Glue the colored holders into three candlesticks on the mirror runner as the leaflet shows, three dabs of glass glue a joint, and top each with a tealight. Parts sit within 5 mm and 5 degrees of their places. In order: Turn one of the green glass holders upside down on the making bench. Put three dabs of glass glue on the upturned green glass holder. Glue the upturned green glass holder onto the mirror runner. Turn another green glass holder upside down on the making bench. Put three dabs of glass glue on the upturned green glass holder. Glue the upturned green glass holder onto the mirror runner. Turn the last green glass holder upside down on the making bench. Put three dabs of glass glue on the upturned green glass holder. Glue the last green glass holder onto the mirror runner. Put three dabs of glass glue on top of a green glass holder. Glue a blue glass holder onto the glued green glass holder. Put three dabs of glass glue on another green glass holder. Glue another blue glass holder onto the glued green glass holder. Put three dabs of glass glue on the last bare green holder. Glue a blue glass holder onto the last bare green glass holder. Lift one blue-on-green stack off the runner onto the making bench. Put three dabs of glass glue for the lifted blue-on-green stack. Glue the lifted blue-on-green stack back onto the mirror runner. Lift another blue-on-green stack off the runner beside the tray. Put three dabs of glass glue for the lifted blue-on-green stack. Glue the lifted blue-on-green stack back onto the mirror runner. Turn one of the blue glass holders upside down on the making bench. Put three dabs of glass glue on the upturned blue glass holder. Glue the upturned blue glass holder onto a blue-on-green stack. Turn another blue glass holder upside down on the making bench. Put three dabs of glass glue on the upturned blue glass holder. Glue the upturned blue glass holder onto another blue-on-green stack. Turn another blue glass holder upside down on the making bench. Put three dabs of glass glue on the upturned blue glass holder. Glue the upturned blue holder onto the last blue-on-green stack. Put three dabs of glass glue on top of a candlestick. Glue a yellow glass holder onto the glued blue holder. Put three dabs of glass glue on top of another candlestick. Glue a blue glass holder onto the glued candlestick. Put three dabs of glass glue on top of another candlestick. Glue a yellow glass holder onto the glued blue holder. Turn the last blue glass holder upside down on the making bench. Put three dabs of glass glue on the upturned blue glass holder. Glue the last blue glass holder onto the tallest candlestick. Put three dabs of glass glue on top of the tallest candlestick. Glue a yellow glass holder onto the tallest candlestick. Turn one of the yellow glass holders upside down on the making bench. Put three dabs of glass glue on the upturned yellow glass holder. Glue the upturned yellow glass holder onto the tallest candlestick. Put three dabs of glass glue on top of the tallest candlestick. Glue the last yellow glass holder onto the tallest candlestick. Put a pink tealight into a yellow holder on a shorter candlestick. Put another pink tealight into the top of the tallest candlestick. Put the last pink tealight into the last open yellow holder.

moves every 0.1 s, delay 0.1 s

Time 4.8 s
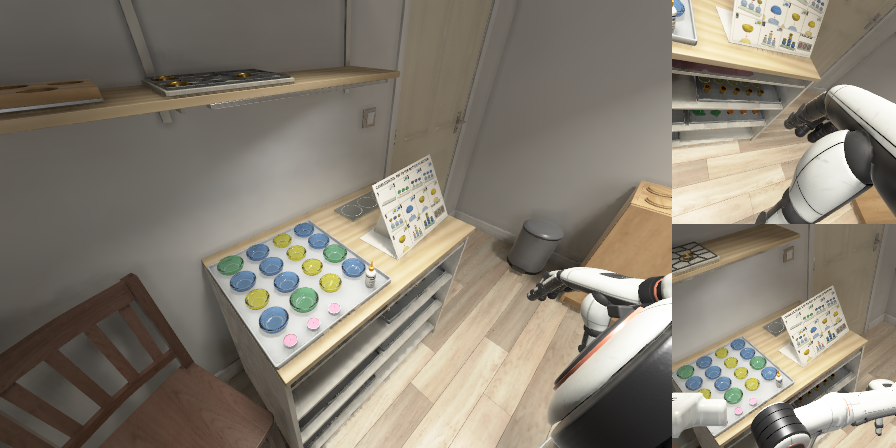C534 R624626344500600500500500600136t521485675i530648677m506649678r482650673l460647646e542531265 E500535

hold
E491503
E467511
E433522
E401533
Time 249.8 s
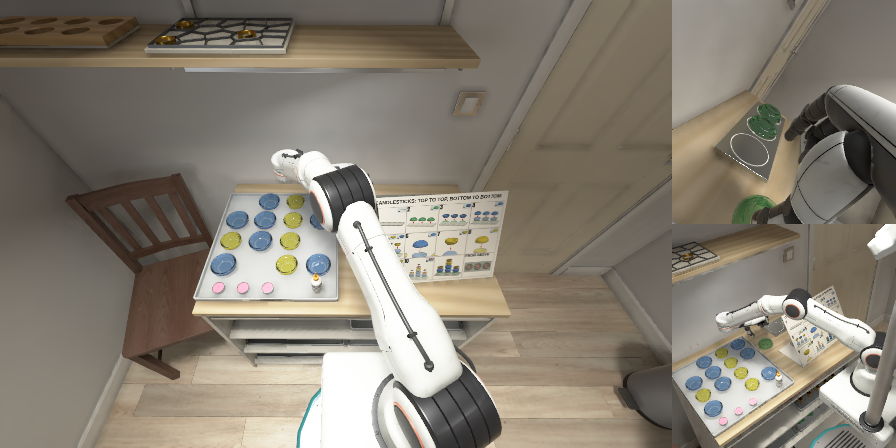C549 R518673438541591508590459513070t522504676i521629678m509562605r486557593l470555585e504582341 E500550

R487495492487489499500
R486495490487490499500
R485495490487489499500
R486496489487489499500
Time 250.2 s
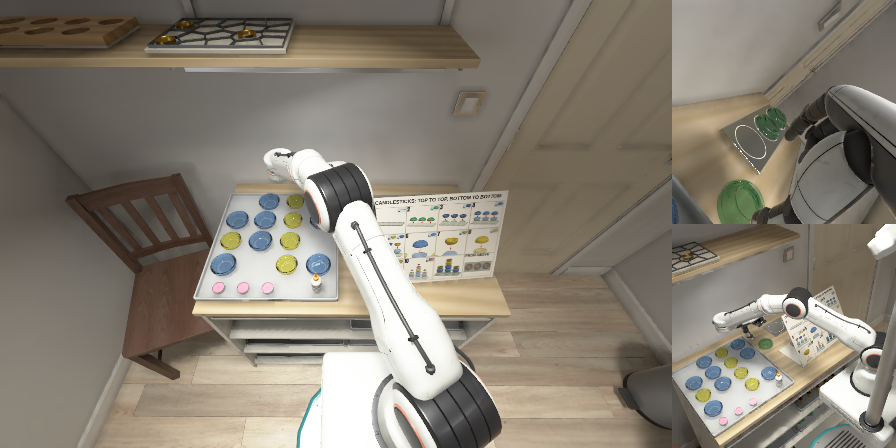C549 R512671434542590496585462536070t522504676i521629678m509562605r486557593l470555585e502579339 E500550

R486496488487490499500
R485496488487490499500
R486496487487489500500
R486496486487489500500
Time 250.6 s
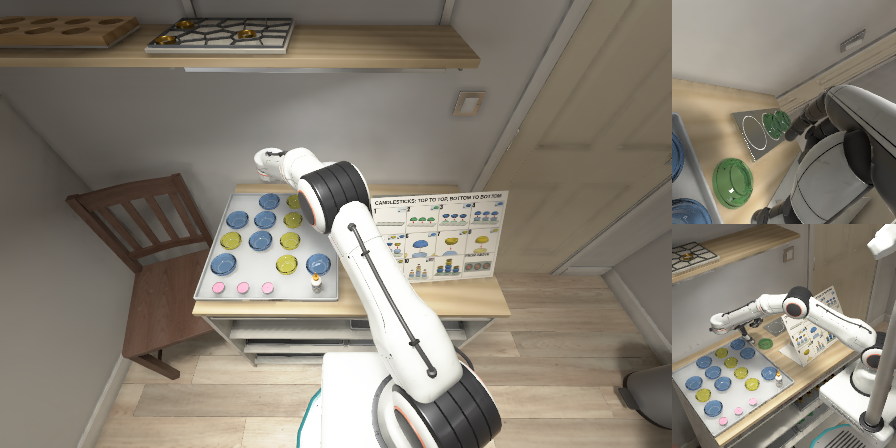C549 R506670429546588485577469556070t522504676i521629678m509562605r486557593l470555585e500576336 E500550

R486496485487489499500
R485496485487489499500
R485497484487489500500
R486496485487489500500
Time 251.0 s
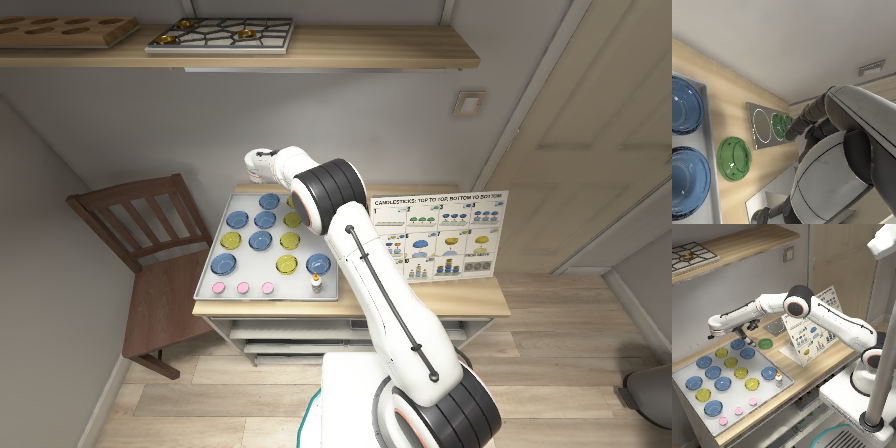C549 R499668423551583476565481574070t522504676i521629678m509562605r486557593l470555585e498572332 E500550

R486494484487489499500
R487495484487489499500
R488496484487489499500
R489496484488489499500
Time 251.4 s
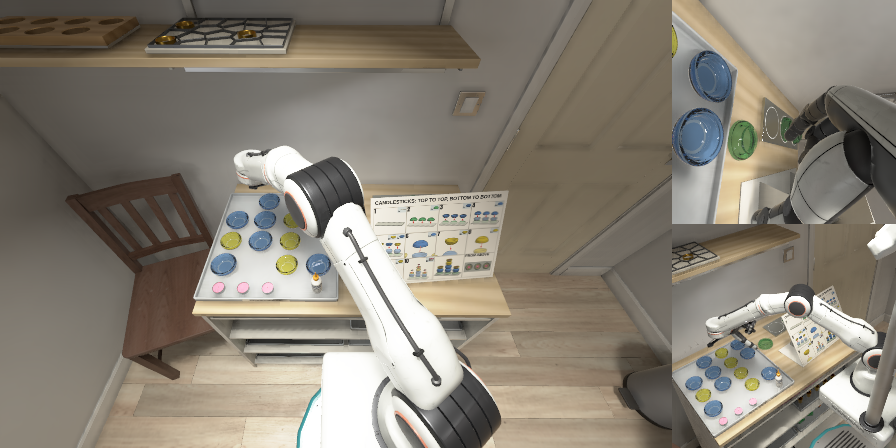C549 R493666416557576469551497586070t522504676i521629678m509562605r486557593l470555585e496569329 E500550

R489496483488489499500
R488496483488489499500
R487495483487488499500
R487496482487488500500
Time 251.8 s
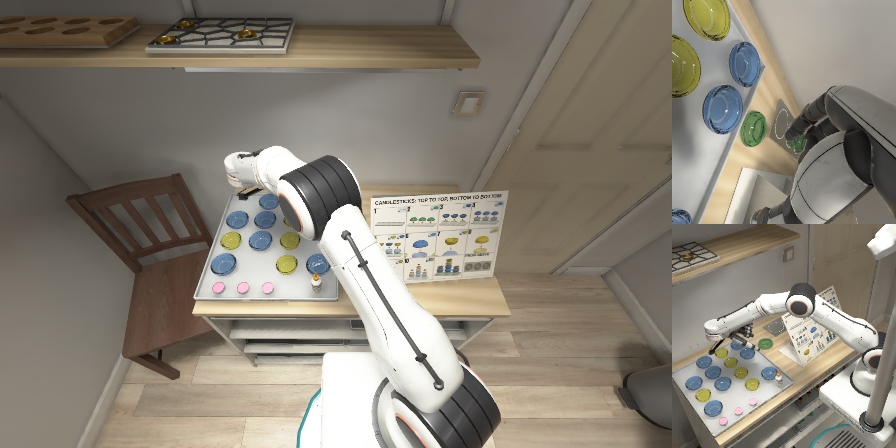C549 R488665409564569466535512593070t522504676i521629678m509562605r486557593l470555585e495566326 E500550

R487497482488488499500
R488497483488489499500
R488497482488488499500
R490497482488488499500
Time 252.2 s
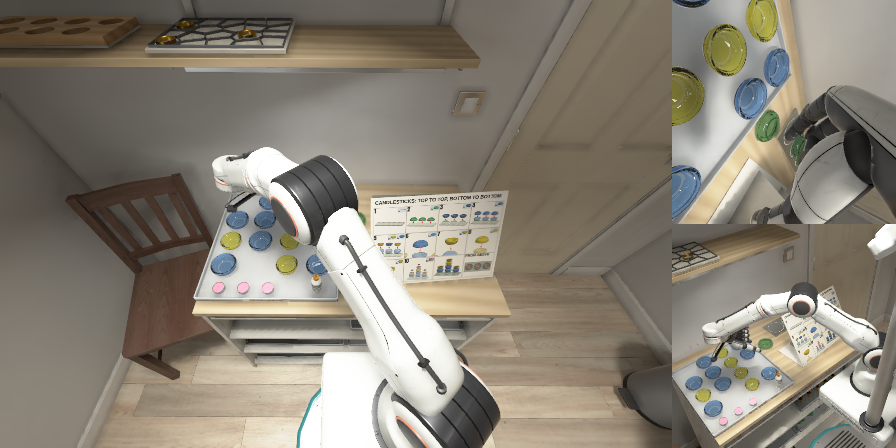C549 R482663402572561467518530594070t522504676i521629678m509562605r486557593l470555585e493564322 E500550

R491496481488488499500
R492496482488489498500
R492496482489488498500
R491497482488487498500
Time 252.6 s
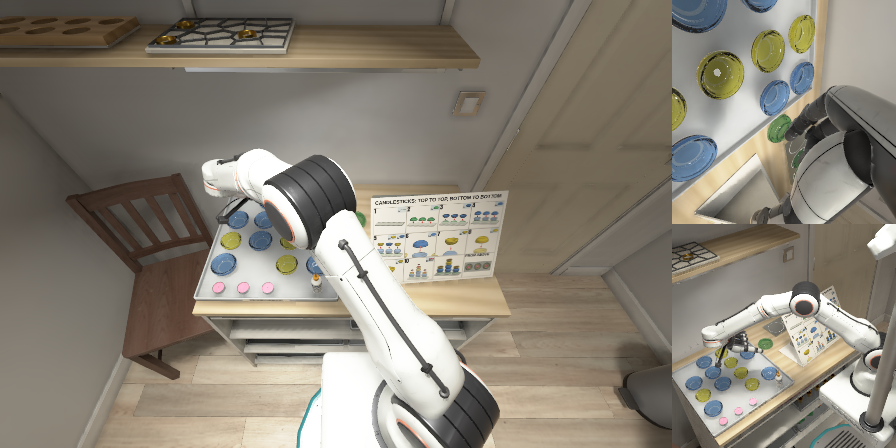C549 R478662395580553471502546589070t522504676i521629678m509562605r486557593l470555585e492561319 E500550

R492497482488488499500
R492498483489488499500
R493498483489488498500
R494498484490490498500
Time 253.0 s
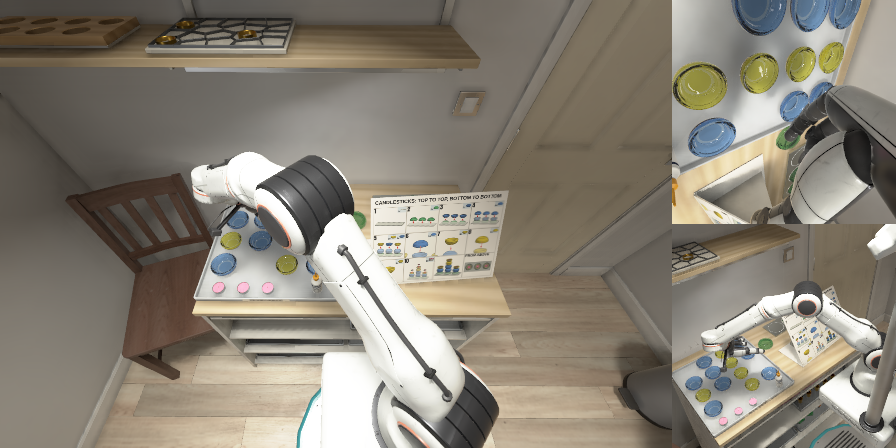C549 R474661388586546479487561578070t522504676i521629678m509562605r486557593l470555585e491559315 E500550

R495497487492492499500
R498497492495495500500
R500498495497498500500
R501499497
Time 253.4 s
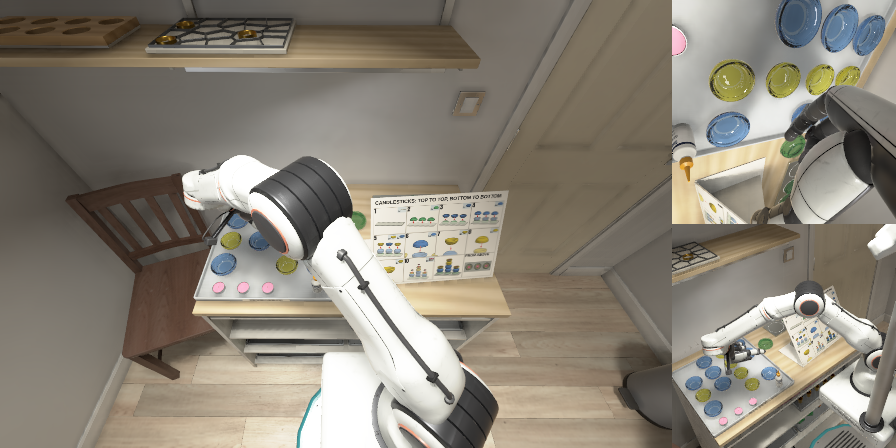C549 R472660383590541485479570568070t522504676i521629678m509562605r486557593l470555585e491557312 E500550

R501500498500500500500
R501499499
hold
hold
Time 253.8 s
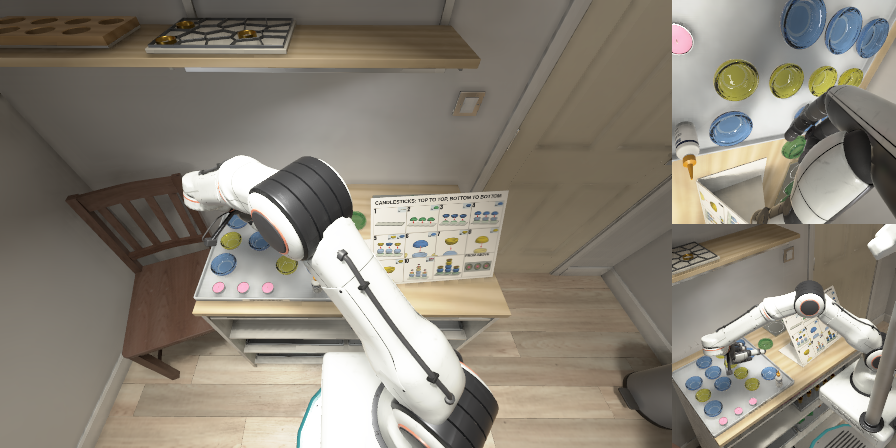C549 R472660382590541486478571567070t522504676i521629678m509562605r486557593l470555585e491557312 E500550

hold
R501500499
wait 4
Rt500497501i502504501m500500509
Rt500491501i506511501m498506534
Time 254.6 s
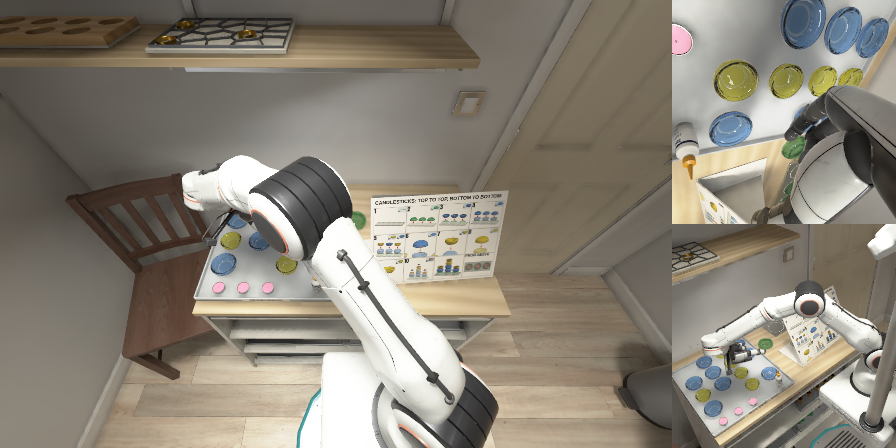C549 R472660383590541485478571567070t522504676i521629678m509562605r486557593l470555585e491557312 E500550

Rt500489500i508512500m498540562
Rt500488499i509513499m501572558
Rt500490498i504507499m502570533
Rt500493498i504506499m501541508
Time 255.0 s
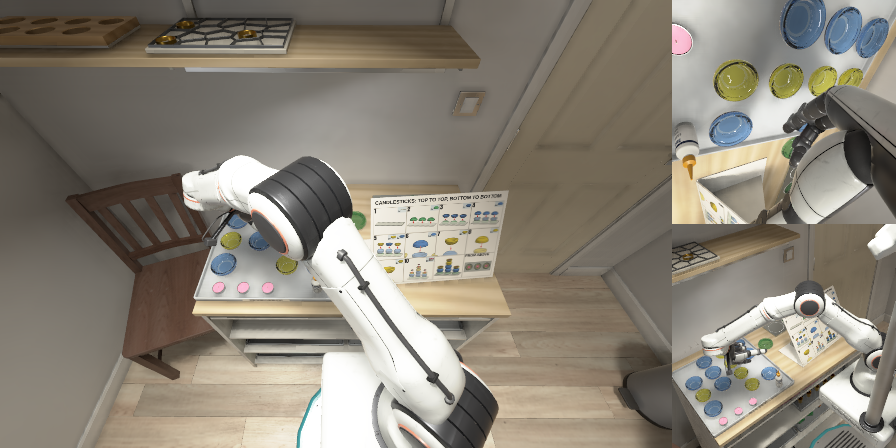C549 R472660383590541485478571567109t522491677i530643678m508600670r486557593l470555585e491557312 E500550

Rm501520500
Rm500511500
Rt500502501i500499500m500501500
R500499498499499500500t500512502i500494501m500490500
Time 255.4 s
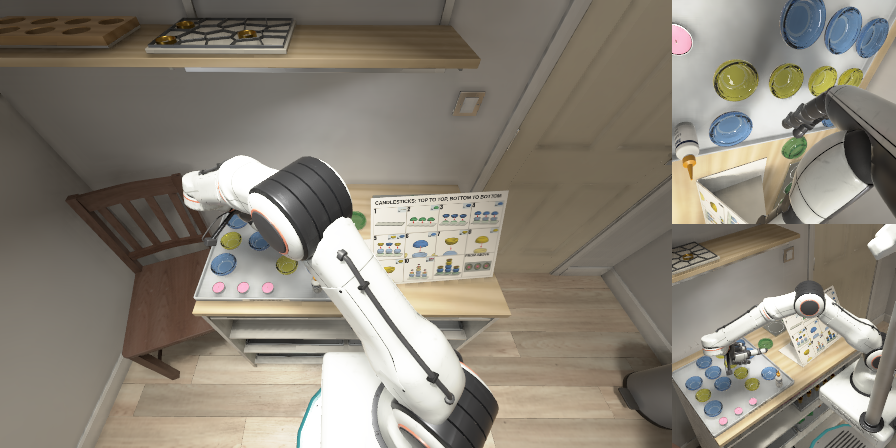C549 R472660383590541485478571567136t521484675i534647677m509646678r486557593l470555585e491557312 E500550

R499499497498497500500t500517502i500490500m500488500
R498499494496495499500i500494499m500488500
R498499489493492498500t500509500i500496498m500488500
R497499486491489497500t500509499i500494499m500488500
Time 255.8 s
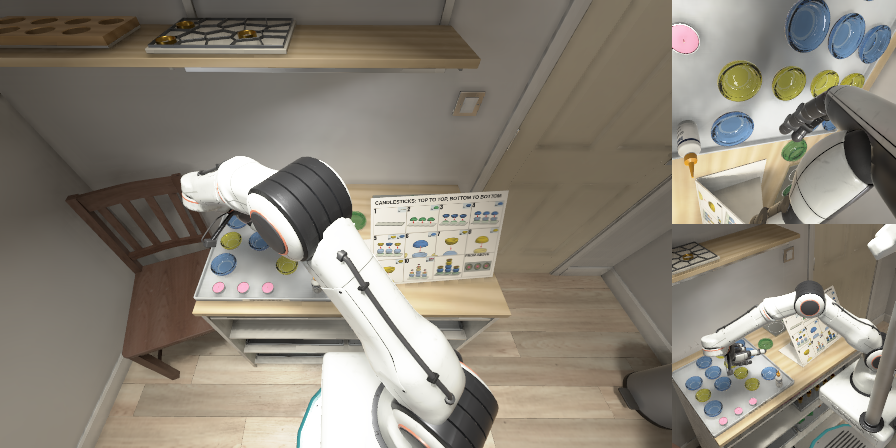C549 R471660382591540488476574563113t522500677i533635679m509634678r486557593l470555585e491557312 E500550

R496499484490487497500t500510500i500489500m500488500
R495499483490487497500t500510500i500489500m500488500
R494498483489487497500t500511500i500489500m500488500
R495499483489487497500t500509500i500489500m500495500
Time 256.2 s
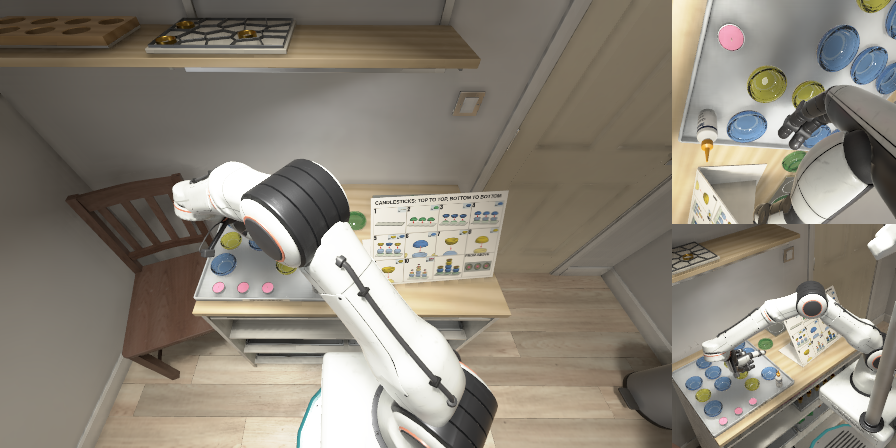C549 R469660376594534500470583547088t522512677i533625678m509618678r486557593l470555585e490555309 E500550

R496500484489487497500t500508500i500489500m500495500
R496500484489487497500t500500499i501500500
R497501484489488497500t500504499i500499499m500494499r500500498l500501498
R498501485490488496500t500502500i500496500m500499500r500500501l501500500
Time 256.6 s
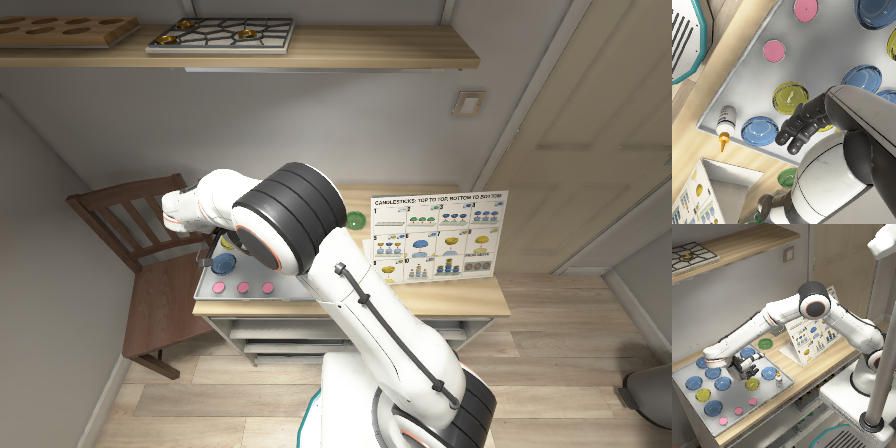C549 R467660370594531514466591525069t522521677i534613678m509610678r486557593l470555585e489554305 E500550

R500502485490487495500t500503500i500496500m500499500r499500500
R500503485490487495500t500507500i500495500m500498500r500500497l500500498
R500503485490487496500t500501500i500499500m500501500r500500501l500500501
R500503486490487496500t500499500m500502500r500500501l500500501
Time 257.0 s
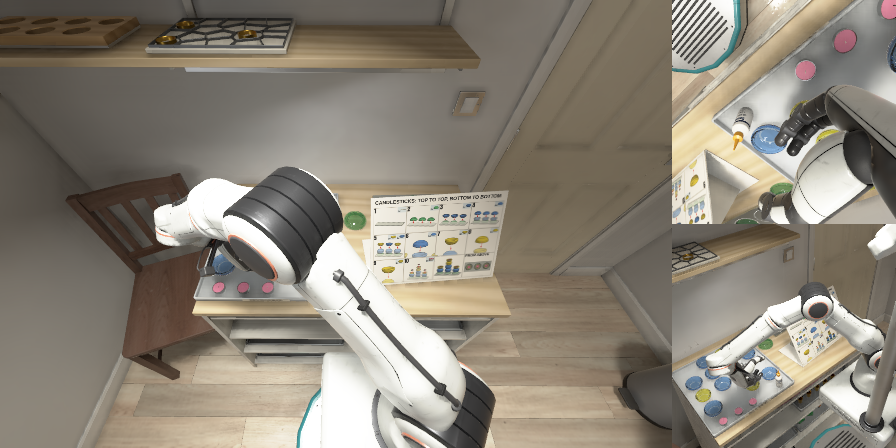C549 R465661364592528529470595504063t522525676i534610678m509608678r486557592l470556584e488553302 E500550

R500503486490487495500r500500502
R501504486490487495500
R502504486490487495500
R503504487490487494500
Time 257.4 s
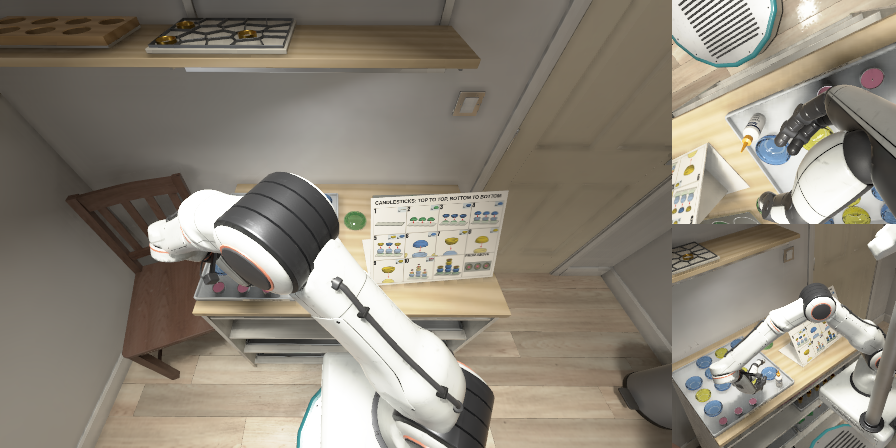C549 R465663359586527544479596483064t521524676i534609678m509609678r486557594l470555585e487552299 E500550

R504504487491487493500
R505505487491487493500
R504506488491488493500
R504506489491488493500
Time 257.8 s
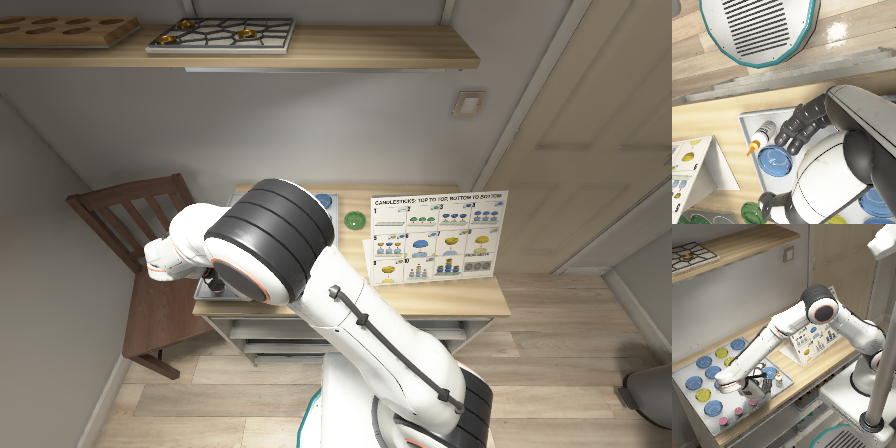C549 R466665354578526557494594467064t521524676i534609678m509610678r486557594l470555585e486552296 E500550

R505506489491488493500
R506505489491488493500
R506506489491487492500
R507506491492488491500
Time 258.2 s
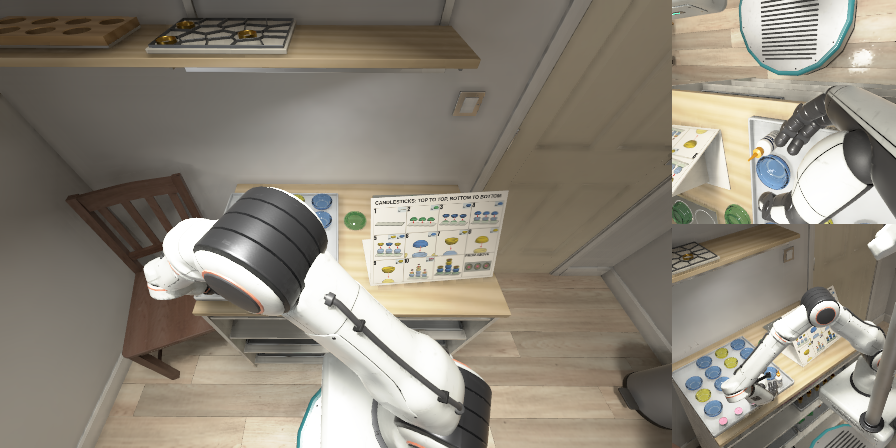C549 R467668350569526568512588454064t521524676i534609678m509610678r486557594l470555585e484552294 E500550

R508507492492488490500
R509507492492488490500
R509506492492488491500
R508506493492488491500
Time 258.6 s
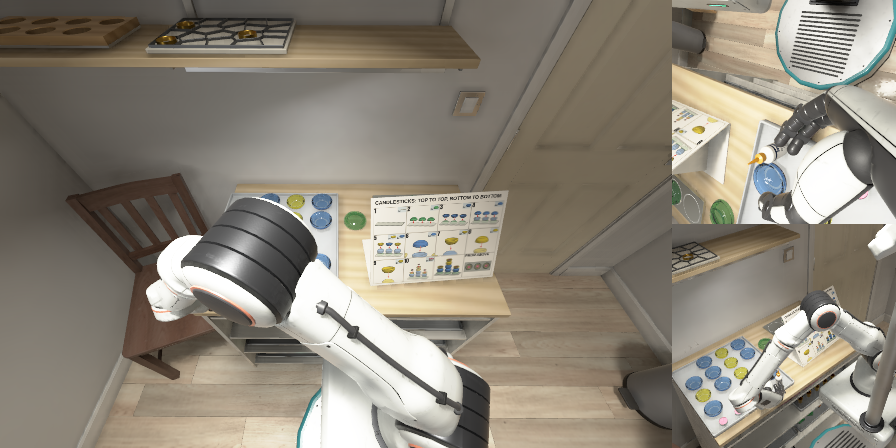C549 R469671347558526577534579448064t521524676i534609678m509610678r486557594l470555585e481554291 E500550

R509506493493489490500
R510506493493489489500
R509506494493489489500
R510507495493489489500
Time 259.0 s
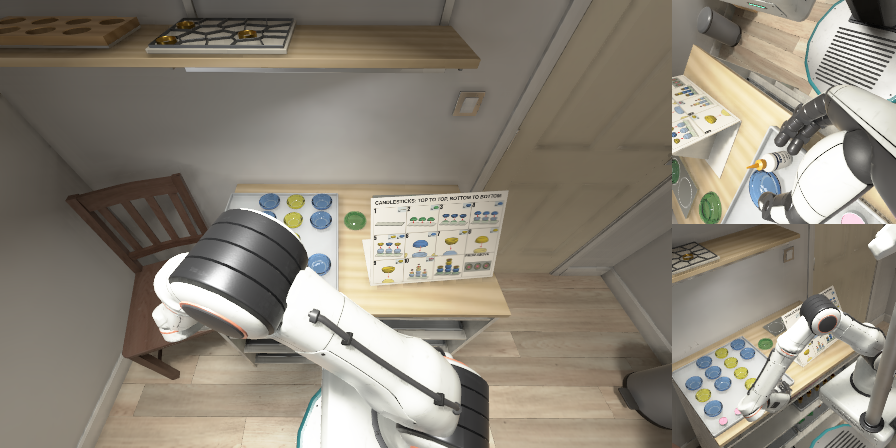C549 R472674344547528584554566448064t521524676i534609678m509610678r486557594l470555585e479555289 E500550

R510506496493489489500
R510506496494488488500
R510506496494489488500
R510506496494489487500
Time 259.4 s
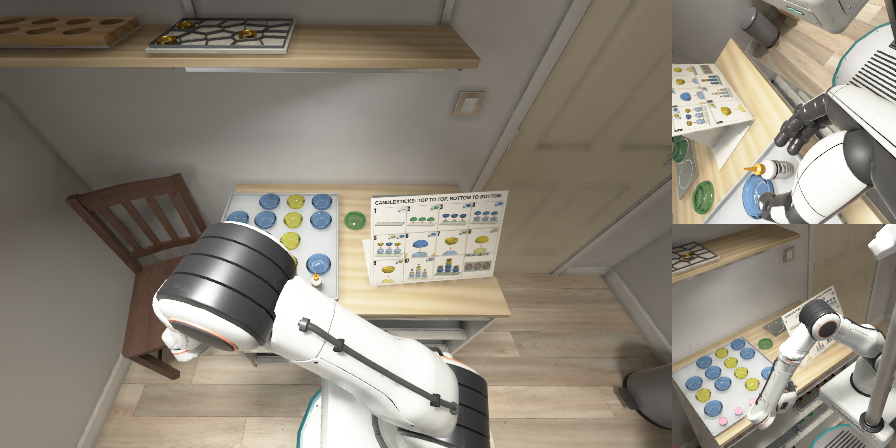C549 R475677343537529588573549453064t521524676i534609678m509610678r486557594l470555585e476557287 E500550

R509504497494490488500
R510504498494490488500
R510504499495490487500
R510504498495490487500
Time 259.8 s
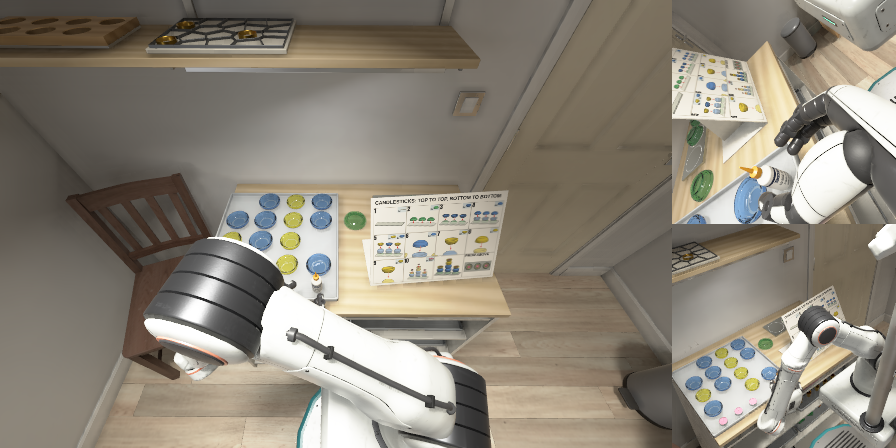C549 R479680342527532591588529463064t521524676i534609678m509610678r486557594l470555585e473560285 E500550

R510505498495490487500
R509504499496490488500
R508504499496492490500
R506503498497494492500
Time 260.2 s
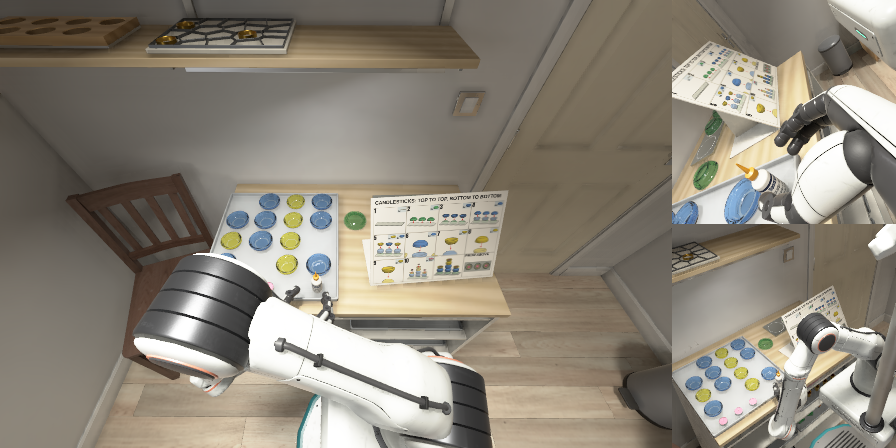C549 R482682341519534592597509476064t521524676i534609678m509610678r486557594l470555585e470564282 E500550

R504501499498496495500
R502500499499498498500
R501500500
hold
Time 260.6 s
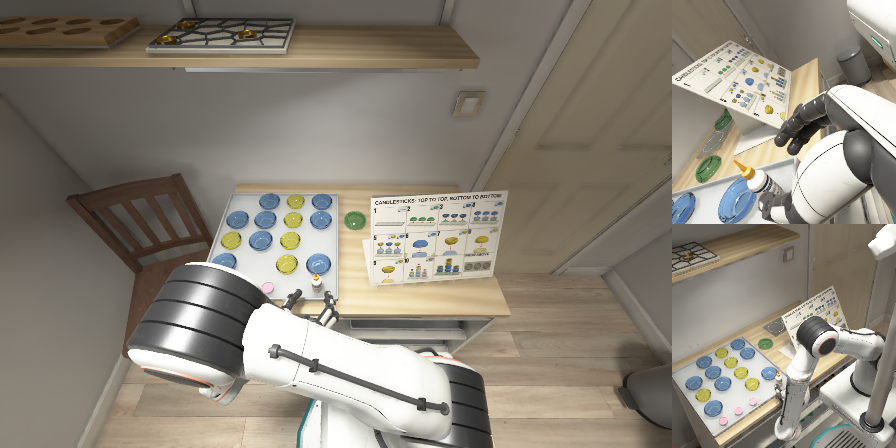C549 R484683341516536592599500483064t521524676i534609678m509610678r486557594l470555585e468565281 E500550

hold
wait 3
R501500501
hold
hold
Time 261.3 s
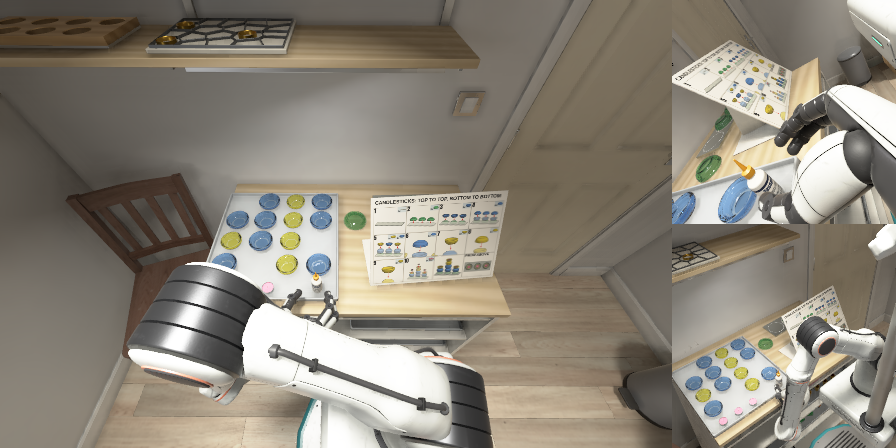C549 R484683341516536592599500483064t521524676i534609678m509610678r486557594l470555585e468565281 E500550

hold
R501501502
R502503505
R503505508
R503507511
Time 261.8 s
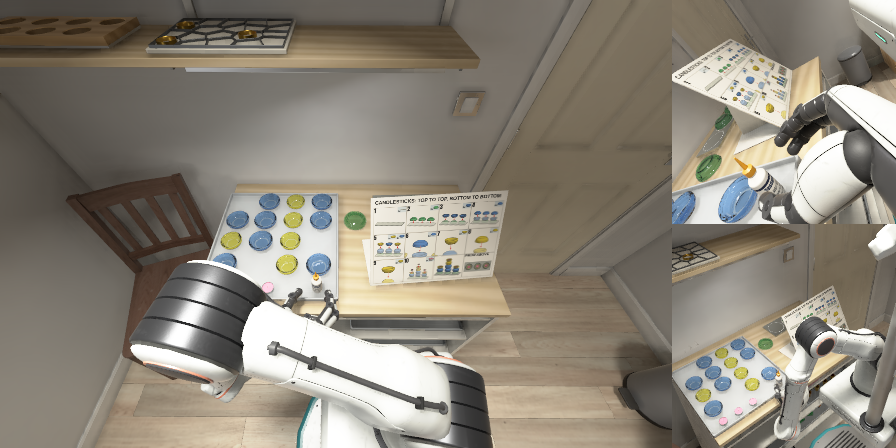C549 R484684343516536592599500483064t521524676i534609678m509610678r486557594l470555585e468566282 E500550

R503508513
R503508514500500500500
R503508513
R503507512
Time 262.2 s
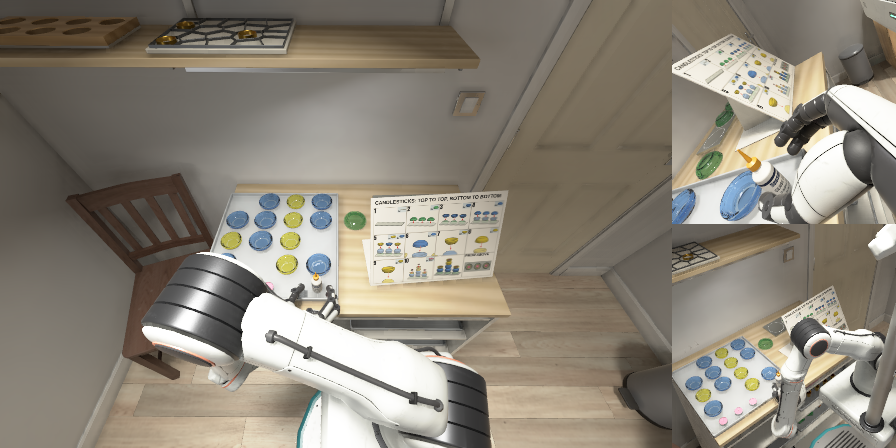C549 R485688348517536592598499482064t521524676i534609678m509610678r486557594l470555585e467569286 E500550

R503506511500500500500
R504506510
R503504509
R502503508
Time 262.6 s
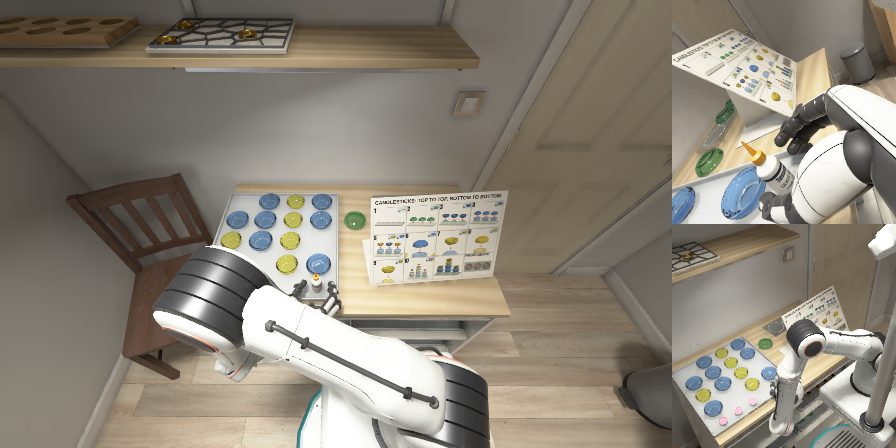C549 R486691353517536592598499482064t521524676i534609678m509610678r486557594l470555585e466572291 E500550

R502502505
R501501502
R501501501
hold
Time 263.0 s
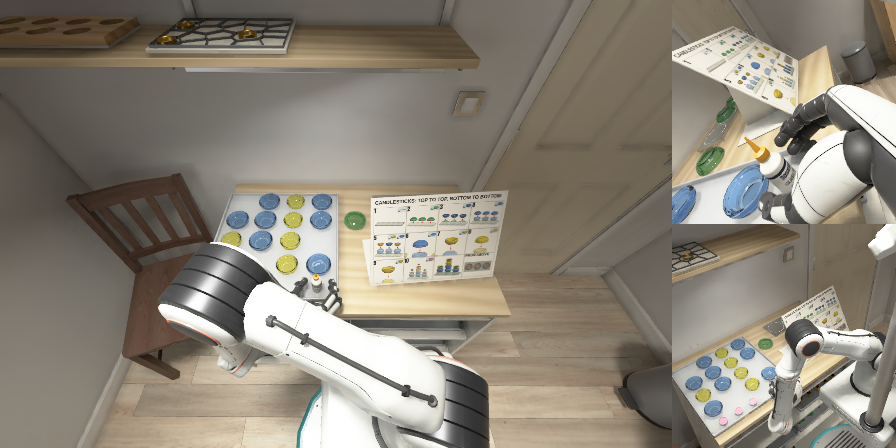C549 R486692355517536592598499482064t521524676i534609678m509610678r486557594l470555585e466573293 E500550

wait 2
Rt500505500i500495500m500495500
hold
Ri500495500m500495500
Rt500504500i500495500m500495500
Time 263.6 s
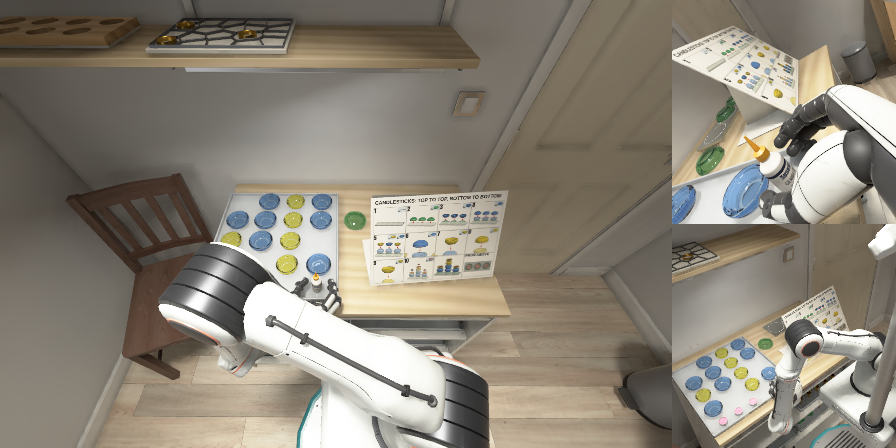C549 R486692355517536592598499482057t522527676i534606678m509606678r486557594l470555585e466573293 E500550

Ri500495500m500495500
Rt500503500i500495500m500495500
Rt500503500i500495500m500495500
Rt500503500i500495500m500495500
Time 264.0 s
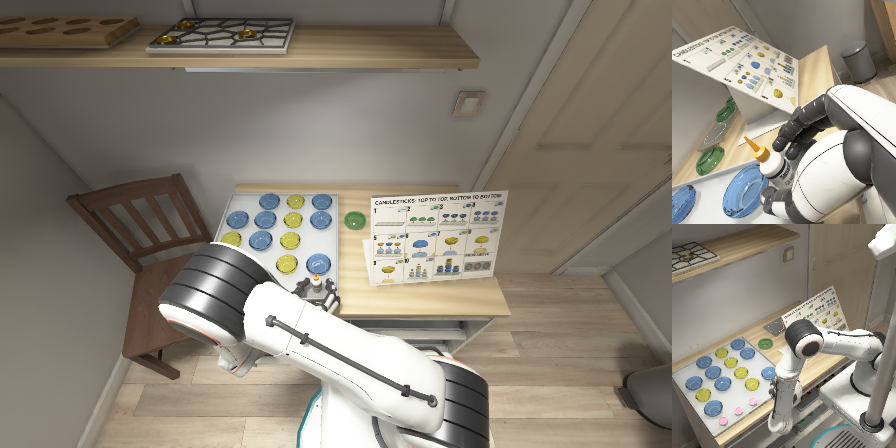C549 R486692355517536592598499482047t522531676i534600678m509600678r486557594l470555585e466573293 E500550

Rt500504500i500495500m500495500
Rt499504500i500495500m500495500
Rt499504500i500495500m500495500
Rt500504500i500495500m500495500
